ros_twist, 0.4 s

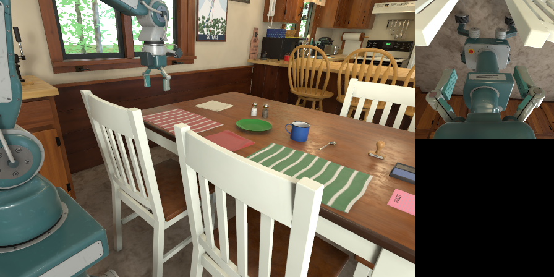R 33 -391 1077, 0 0 -100, -100 -9 0, 70. Base. Camera -555 75 1232, 58 -71 -39, -76 -64 3

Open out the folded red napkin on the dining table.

twist: {linear: {x: 0.000, y: -0.005, z: -0.002}, angular: {x: 0.01, y: 0.00, z: 0.00}}
gripper: {position: 0.070}
cmd_vel: {linear: {x: 0.048, y: -0.268}, angular: {z: 0.004}}
